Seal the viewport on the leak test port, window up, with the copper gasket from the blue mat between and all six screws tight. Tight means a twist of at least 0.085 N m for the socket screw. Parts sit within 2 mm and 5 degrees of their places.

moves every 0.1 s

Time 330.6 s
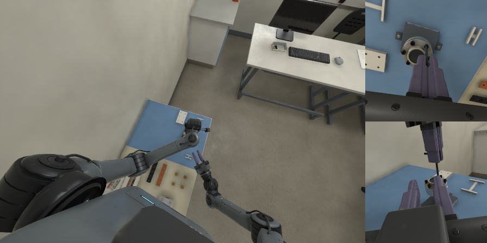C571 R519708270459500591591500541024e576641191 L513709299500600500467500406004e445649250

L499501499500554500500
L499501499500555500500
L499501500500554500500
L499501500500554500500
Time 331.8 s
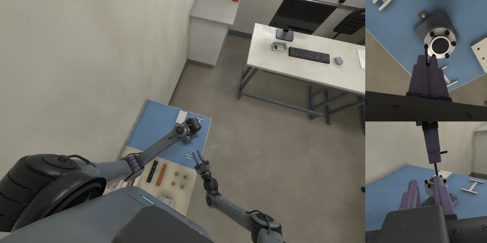C571 R519708270459500591591500541024e576641191 L513709299501600500468500595004e439650246

L499501501500553501500
L500501500500553501500
L499501501500553501500
L499501501500553500500
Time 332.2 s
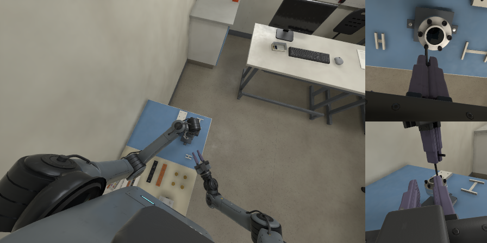C571 R519708270459500591591500541024e576641191 L513710299500600500538500592004e441649248

L499501501500553500500
L500501501500553501500
L500501501501553501500
L500501501501554500500
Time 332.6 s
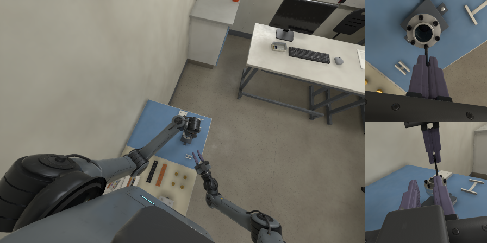C571 R519708270459500591591500541024e576641191 L513710299500600500597500526004e444648252

L500501501500554500500
L500500501500548501500e505498507
L500497501
L499493500501497500500
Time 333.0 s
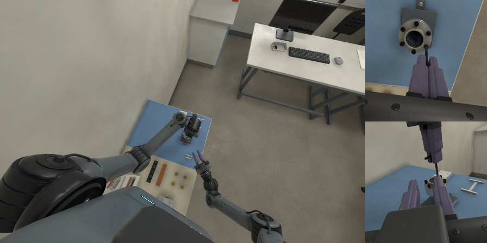C571 R519708270459500591591500541024e576641191 L513709299500600500593500463004e446648255

L499494500500472500500
L500498500500454500500
L500500500500448500500
L500500500501448500500
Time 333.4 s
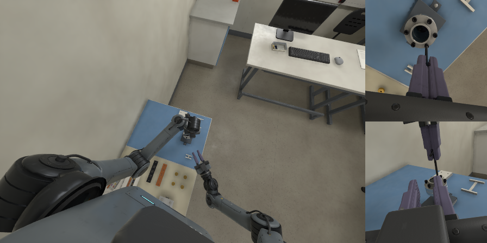C571 R519708270459500591591500541024e576641191 L513708299500600500598500521004e445649250

L500500499501448500500
L500500499500448500500
L500500499500447500500
L500500500500447500500
